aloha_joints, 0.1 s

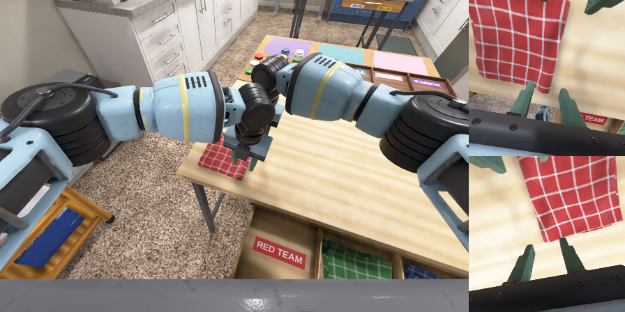R joints 111 12 -90 61 85 -81 -108, 629 -74 826, 3 6 -100, 40 92 7, 43. L joints 115 4 -98 79 85 -84 52, 514 -27 822, 3 6 -100, -39 -92 -6, 42. Torso joints 378. Base. Head 0 53. Camera 199 0 1272, 61 0 -80, 0 -100 0
[2.003, 0.072, -1.712, 1.376, 1.481, -1.460, 0.912, 0.38, 1.946, 0.217, -1.574, 1.057, 1.492, -1.415, -1.890, 0.39, 0.378, 0.000, 0.000, 0.000, 0.000, 0.921]

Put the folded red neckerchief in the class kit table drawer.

[1.973, 0.081, -1.725, 1.379, 1.462, -1.442, 0.919, 0.41, 1.914, 0.210, -1.581, 1.055, 1.471, -1.389, -1.891, 0.42, 0.378, 0.000, 0.000, 0.000, 0.000, 0.921]
